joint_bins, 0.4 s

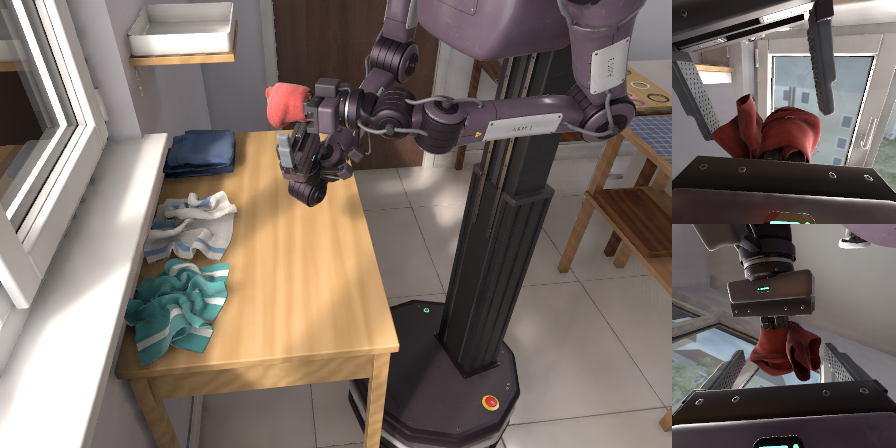R joints 2 4 -34 62 5 103 -65, 400 -37 1154, 18 23 96, -57 -77 29, 108. L joints -34 -7 -16 125 -26 -12 167, 431 -35 1187, 79 -61 -4, 61 79 3, 4. Torso joints 944. Base. Camera 633 753 1577, -29 -72 -64, -93 37 0

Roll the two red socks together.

134 118 134 113 124 148 129 222 128 128 128 128 128 128 128 0 128 128 128 128
